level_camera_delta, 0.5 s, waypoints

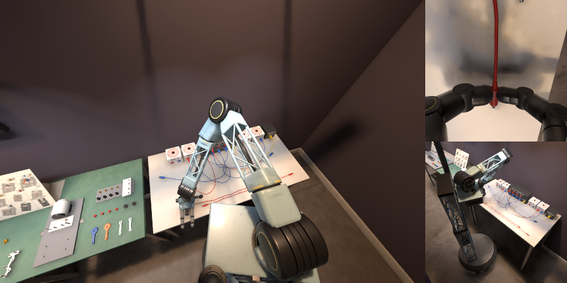R -182 1070 257, -16 99 -5, 19 -2 -98, 3, tips 0 -16 156, 30 127 155, 0 10 158, -30 126 156. Base. Head 6 53. Camera 1992, 0 80 61, 100 0 0

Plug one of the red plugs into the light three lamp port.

R447461606497565499497t500514492i500500500m500477483r500500500 B500500500
